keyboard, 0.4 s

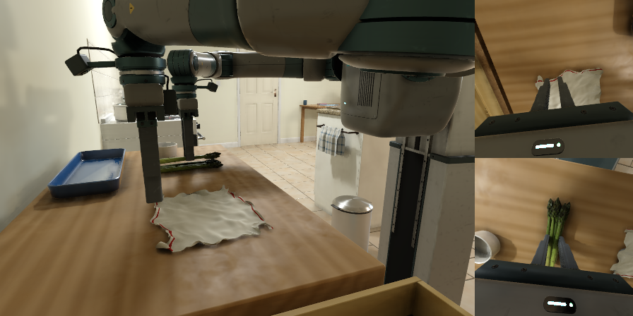R -147 191 809, 0 100 1, 32 1 -95, 24. L -137 159 425, 0 100 0, -30 0 95, 21. Base. Camera 235, 0 24 97, 100 2 0

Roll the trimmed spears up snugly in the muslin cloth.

R> d1 f5 x2
